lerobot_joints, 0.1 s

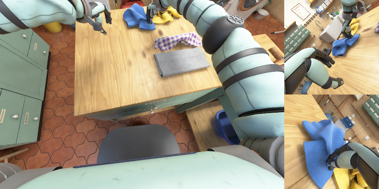R joints 97 30 -71 31 106 -54 7, 785 -122 840, 5 2 -100, 89 45 6, 0, tips 13 45 103, 18 48 104, 4 39 104. L joints 99 64 -74 109 70 -62 77, 621 96 935, 24 -10 -97, -89 37 -26, 40, tips 12 -13 104, 17 -65 105, 3 -65 105. Torso joints 140. Base. Head -6 54. Camera 197 -6 1219, 34 -6 -94, -10 -99 3
{"right_j1.pos": 97.5, "right_j2.pos": 29.9, "right_j3.pos": -71.4, "right_j4.pos": 30.9, "right_j5.pos": 106.4, "right_j6.pos": -53.8, "right_j7.pos": 6.5, "right_grip.pos": 0, "right_thumb_x.pos": 13.1, "right_thumb_y.pos": 45.1, "right_thumb_z.pos": 103.0, "right_index_x.pos": 18.0, "right_index_y.pos": 47.8, "right_index_z.pos": 103.9, "right_middle_x.pos": 3.6, "right_middle_y.pos": 39.3, "right_middle_z.pos": 104.4, "left_j1.pos": 98.7, "left_j2.pos": 64.0, "left_j3.pos": -73.8, "left_j4.pos": 109.1, "left_j5.pos": 70.2, "left_j6.pos": -62.2, "left_j7.pos": 76.7, "left_grip.pos": 50, "left_thumb_x.pos": 12.4, "left_thumb_y.pos": -12.8, "left_thumb_z.pos": 104.1, "left_index_x.pos": 17.5, "left_index_y.pos": -65.3, "left_index_z.pos": 105.2, "left_middle_x.pos": 3.4, "left_middle_y.pos": -65.4, "left_middle_z.pos": 105.0, "t1.pos": 139.6, "forward.pos": 0.0, "left.pos": 0.0, "turn_left.pos": 0.0, "pan.pos": -5.7, "tilt.pos": 54.4}

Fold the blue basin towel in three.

{"right_j1.pos": 97.2, "right_j2.pos": 29.4, "right_j3.pos": -71.4, "right_j4.pos": 30.2, "right_j5.pos": 106.5, "right_j6.pos": -53.9, "right_j7.pos": 6.0, "right_grip.pos": 0, "right_thumb_x.pos": 14.8, "right_thumb_y.pos": 59.0, "right_thumb_z.pos": 96.3, "right_index_x.pos": 17.0, "right_index_y.pos": 39.2, "right_index_z.pos": 101.1, "right_middle_x.pos": 4.1, "right_middle_y.pos": 33.7, "right_middle_z.pos": 101.6, "left_j1.pos": 98.8, "left_j2.pos": 64.0, "left_j3.pos": -73.8, "left_j4.pos": 109.0, "left_j5.pos": 70.3, "left_j6.pos": -62.3, "left_j7.pos": 76.6, "left_grip.pos": 50, "left_thumb_x.pos": 12.5, "left_thumb_y.pos": -12.6, "left_thumb_z.pos": 104.1, "left_index_x.pos": 17.4, "left_index_y.pos": -65.4, "left_index_z.pos": 105.1, "left_middle_x.pos": 3.4, "left_middle_y.pos": -65.5, "left_middle_z.pos": 105.0, "t1.pos": 139.1, "forward.pos": 0.0, "left.pos": 0.1, "turn_left.pos": 0.0, "pan.pos": -5.7, "tilt.pos": 54.3}
